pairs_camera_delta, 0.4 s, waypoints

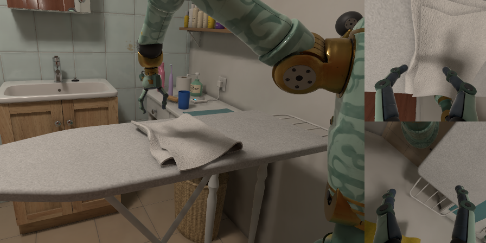R 449 -103 797, -5 95 32, -94 -15 31, 83, tips 0 -50 96, 0 49 97. L -80 -37 770, 3 94 35, 85 -21 49, 50, tips 0 31 97, 0 -30 97. Camera 1195, 5 -94 -33

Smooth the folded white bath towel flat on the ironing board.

R: position x=+0 y=+0 z=+0 | L: position x=-22 y=-8 z=+53 rotation rx=+3.2 ry=+9.0 rz=+10.3 grip=+1 thumb thumb_x=+0 thumb_y=+0 thumb_z=+0 index index_x=+0 index_y=+0 index_z=+0
